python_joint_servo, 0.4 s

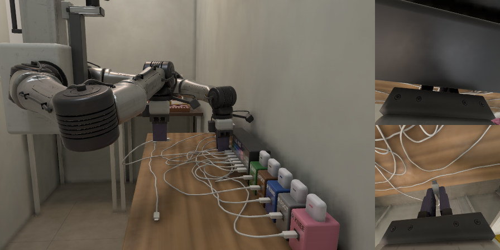R joints 79 58 -71 132 92 -101 73, 379 -240 128, 0 0 -100, 1 -100 0, 12. L joints 86 -2 -92 60 -95 86 -117, 592 -88 49, 4 0 -100, 0 -100 0, 15. Torso joints 272. Base. Camera 395 -1062 333, 7 98 -21, 100 -7 1
right.servo_j([1.385, 1.017, -1.241, 2.311, 1.612, -1.763, 1.275])
right.gripper.move(0.012)
left.servo_j([1.500, -0.043, -1.601, 1.054, -1.657, 1.492, -2.037])
left.gripper.move(0.015)
torso.move(0.272)
base.move(0.000, 0.000, 0.000)

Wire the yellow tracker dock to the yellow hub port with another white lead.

right.servo_j([1.387, 1.016, -1.240, 2.304, 1.612, -1.764, 1.270])
right.gripper.move(0.000)
left.servo_j([1.503, -0.056, -1.600, 1.013, -1.661, 1.487, -2.063])
left.gripper.move(0.000)
